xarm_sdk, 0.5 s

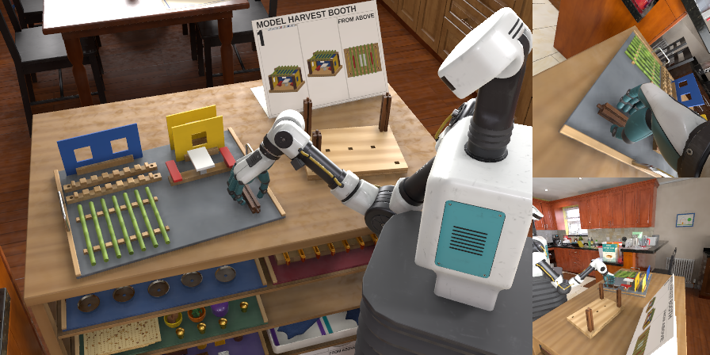R 530 -190 32, 7 -7 -99, 70 71 0, 35, tips 15 22 124, 21 72 125, 4 73 125, -12 73 122, -28 75 109. Base. Camera 10 872 1076, 31 -70 -64, -92 -39 -2
arm.set_servo_cartesian([529.9, -189.6, 32.2, 180.0, 6.0, 135.4])
arm.set_gripper_position(314)
arm.move_thumb(15.1, 21.8, 124.1)
arm.move_index(21.1, 71.7, 124.9)
arm.move_middle(4.3, 72.9, 125.0)
arm.move_ring(-12.1, 72.6, 121.9)
arm.move_little(-27.6, 75.2, 108.9)
base.move(0.0, 0.0, 0.0)

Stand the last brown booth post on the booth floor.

arm.set_servo_cartesian([529.2, -189.3, 24.9, 179.9, 6.1, 135.4])
arm.set_gripper_position(317)
arm.move_thumb(15.2, 20.9, 123.7)
arm.move_index(21.1, 71.8, 124.9)
arm.move_little(-27.5, 75.3, 108.9)
